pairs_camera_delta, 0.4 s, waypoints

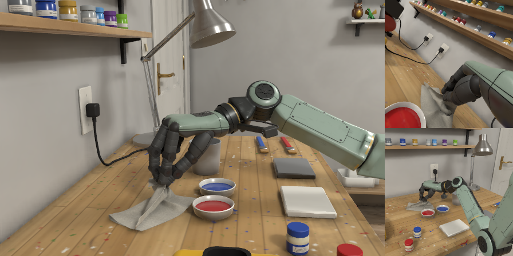R -55 92 727, -49 87 -2, -78 -45 -43, 0, tips 19 46 150, 31 58 149, 9 61 151, -14 52 67. Camera 313, -2 -98 -21

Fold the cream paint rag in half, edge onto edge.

position x=+7 y=+9 z=+6 rotation rx=+0.5 ry=+2.5 rz=-2.0 thumb thumb_x=+1 thumb_y=+13 thumb_z=-5 index index_x=-1 index_y=-4 index_z=-1 middle middle_x=-1 middle_y=-6 middle_z=-3 ring ring_x=+0 ring_y=+0 ring_z=+0
